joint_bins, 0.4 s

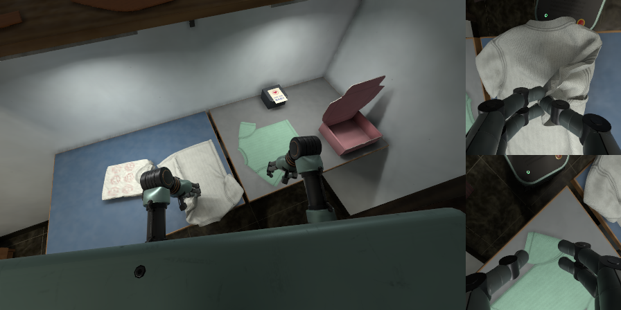R joints -6 4 111 10 -101 -63, 394 -226 933, 6 11 -99, 41 90 13, 35, tips 0 -27 145, 12 26 147, -12 26 147. L joints -13 -9 108 8 -90 -80, 364 129 892, 8 -29 -95, -20 93 -30, 0, tips 0 5 143, 12 -6 145, -12 -6 145. Torso joints 886. Base. Camera 118 -7 1630, 49 -5 -87, -11 -99 0

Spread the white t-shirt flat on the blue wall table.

128 128 128 128 128 128 72 128 128 128 128 128 128 128 128 128 130 128 113 139 143 121 0 128 128 128 128 128 128 128 128 128 128 128 128 128
